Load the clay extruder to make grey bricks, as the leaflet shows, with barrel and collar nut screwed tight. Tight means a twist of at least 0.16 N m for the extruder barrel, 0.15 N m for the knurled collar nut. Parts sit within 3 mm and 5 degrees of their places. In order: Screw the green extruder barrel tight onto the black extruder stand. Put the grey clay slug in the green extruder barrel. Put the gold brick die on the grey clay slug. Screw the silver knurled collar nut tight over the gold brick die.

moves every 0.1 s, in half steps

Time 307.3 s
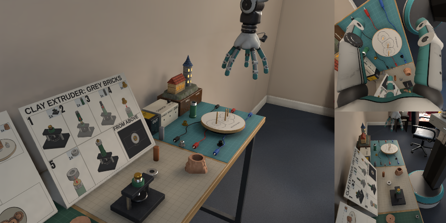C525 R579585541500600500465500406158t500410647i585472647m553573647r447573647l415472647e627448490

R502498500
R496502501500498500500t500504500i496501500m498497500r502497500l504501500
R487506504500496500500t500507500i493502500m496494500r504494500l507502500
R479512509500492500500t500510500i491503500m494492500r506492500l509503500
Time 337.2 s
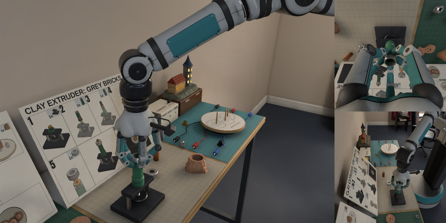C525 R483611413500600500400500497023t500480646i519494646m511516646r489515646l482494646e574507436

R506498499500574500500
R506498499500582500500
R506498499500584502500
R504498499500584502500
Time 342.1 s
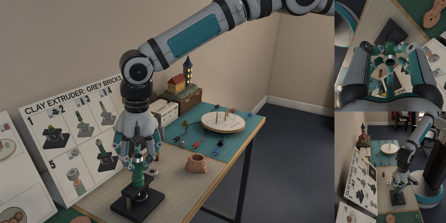C525 R483612413500600501433500574040t500472646i527491646m517523646r484523646l473491646e574507436

R504496501500400500500
R504496503500398500500
R504498503500398500500
R502496500500400500500
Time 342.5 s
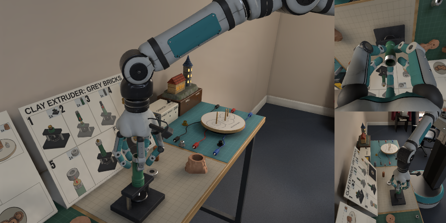C525 R483611413500600500400500496040t500472646i527491646m517523646r484523646l473491646e574507436

R502496500500400500500
R504498501500400500500
R506498503500400500500
R504498503500398500500
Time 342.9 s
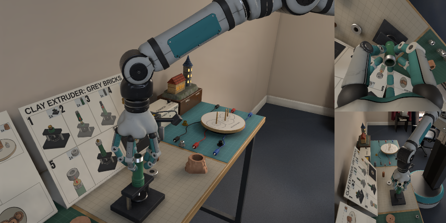C525 R483611413500600500430500428040t500472646i527491646m517523646r484523646l473491646e574507436

R502498502500398500500
R504498501500400500500
R504496501500400500500
R504496501500398500500
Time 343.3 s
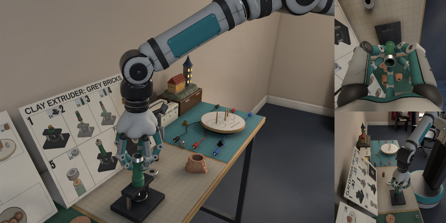C525 R483611413500600500500500400040t500472646i527491646m517523646r484523646l473491646e574507436

R504498503500398500500
R504498503500400500500
R504496503500400500500
R504496501500398500500
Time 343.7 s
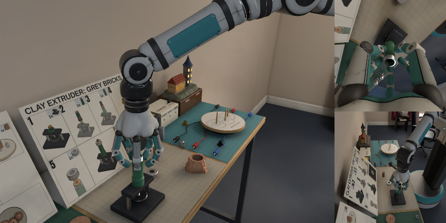C525 R483611413500600500570500429040t500472646i527491646m517523646r484523646l473491646e574507436

R504496501500398500500
R504498501500400502500
R504498503500424502500
R504496503500464500500
